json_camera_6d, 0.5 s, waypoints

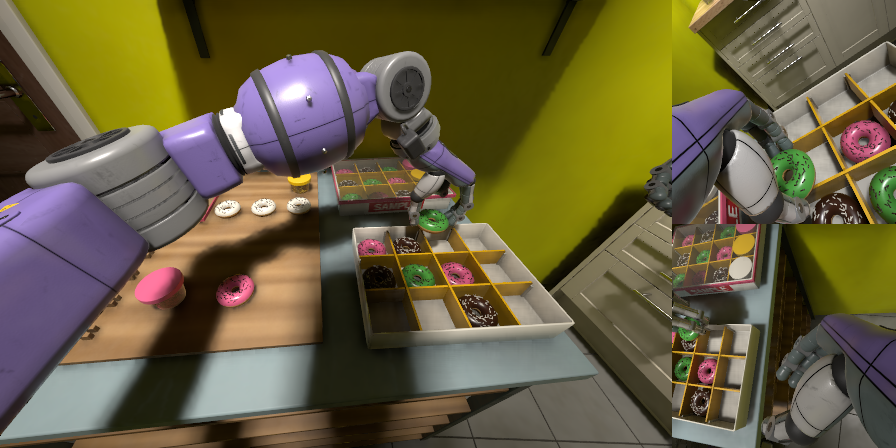R 420 -34 260, -65 76 5, -2 -8 100, 39, tips 15 20 124, 21 74 125, 4 74 125, -12 75 122. L 171 -11 392, 0 76 65, -99 8 -9, 50, tips 16 -14 125, 24 -78 126, 7 -79 125, -10 -42 59. Base. Camera 324, 0 -76 -65
{"right": {"position": [0.420, -0.034, 0.260], "rotation": [-0.762, -0.644, -0.068, -0.020, -0.081, 0.996], "gripper": 0.039, "thumb": [0.015, 0.020, 0.124], "index": [0.021, 0.074, 0.125], "middle": [0.004, 0.074, 0.125], "ring": [-0.012, 0.075, 0.122]}, "left": {"position": [0.171, -0.011, 0.392], "rotation": [0.123, 0.643, -0.756, -0.992, 0.081, -0.093], "gripper": 0.050, "thumb": [0.016, -0.014, 0.125], "index": [0.024, -0.078, 0.126], "middle": [0.007, -0.079, 0.125], "ring": [-0.010, -0.042, 0.059]}, "base": [0.000, 0.000, 0.000]}

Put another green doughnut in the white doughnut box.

{"right": {"position": [0.420, -0.034, 0.260], "rotation": [-0.761, -0.645, -0.068, -0.021, -0.081, 0.996], "gripper": 0.039, "thumb": [0.015, 0.020, 0.125], "index": [0.021, 0.074, 0.125], "middle": [0.004, 0.074, 0.125], "ring": [-0.012, 0.075, 0.122]}, "left": {"position": [0.198, 0.008, 0.393], "rotation": [0.055, 0.650, -0.758, -0.998, 0.035, -0.042], "gripper": 0.035, "thumb": [0.016, -0.020, 0.124], "index": [0.024, -0.076, 0.125], "middle": [0.006, -0.075, 0.125], "ring": [-0.010, -0.042, 0.059]}, "base": [0.000, 0.000, 0.000]}
